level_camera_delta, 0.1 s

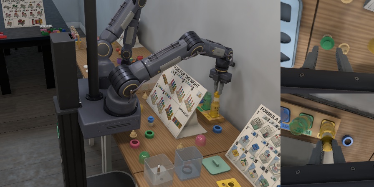R 449 771 1494, 0 100 0, 66 0 -75, 20. L -64 860 1708, 0 100 0, 54 0 -84, 37. Base. Camera 954, 1 47 88, 100 -3 0

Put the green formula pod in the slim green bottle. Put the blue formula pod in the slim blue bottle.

R502523500500500500494 L502500500500500500500 B500500500
